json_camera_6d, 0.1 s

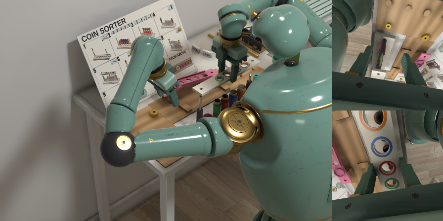R 197 -116 1774, 1 76 65, 64 50 -58, 43. L 6 -40 1635, 27 58 77, -64 -49 59, 55. Base. Camera 1241, 0 -76 -64
{"right": {"position": [0.197, -0.116, 1.774], "rotation": [0.766, -0.423, 0.484, 0.643, 0.495, -0.584], "gripper": 0.043}, "left": {"position": [0.006, -0.040, 1.635], "rotation": [-0.717, 0.655, -0.238, -0.642, -0.488, 0.592], "gripper": 0.055}, "base": [0.000, 0.000, 0.000]}

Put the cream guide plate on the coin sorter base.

{"right": {"position": [0.197, -0.113, 1.776], "rotation": [0.765, -0.423, 0.485, 0.643, 0.495, -0.584], "gripper": 0.038}, "left": {"position": [0.006, -0.040, 1.635], "rotation": [-0.717, 0.655, -0.238, -0.642, -0.488, 0.592], "gripper": 0.055}, "base": [0.000, 0.000, 0.000]}
